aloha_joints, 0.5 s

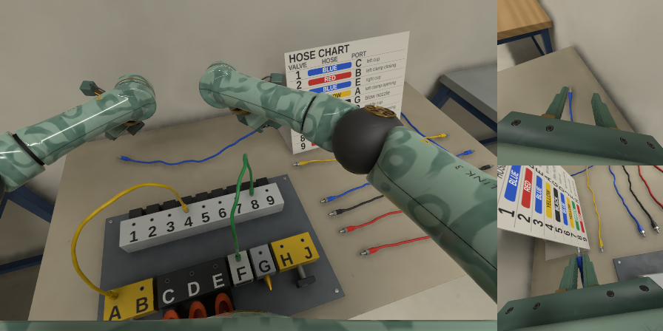R joints 76 -9 -83 46 83 -133 -6, 582 -73 158, 29 -61 -74, -94 -32 -10, 11. L joints 63 36 -69 82 66 -123 -35, 577 361 137, 31 61 -72, 90 -44 1, 44. Torso joints 416. Base. Head 0 53. Camera 116 0 584, 60 0 -80, 0 -100 0
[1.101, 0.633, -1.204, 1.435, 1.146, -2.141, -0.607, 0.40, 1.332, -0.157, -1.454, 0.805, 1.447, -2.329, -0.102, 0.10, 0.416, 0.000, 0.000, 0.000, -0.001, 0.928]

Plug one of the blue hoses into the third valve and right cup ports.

[1.071, 0.552, -1.269, 1.210, 0.970, -1.906, -0.704, 0.45, 1.349, -0.262, -1.475, 0.489, 1.382, -2.216, -0.317, 0.00, 0.416, 0.000, 0.000, 0.000, -0.002, 0.928]
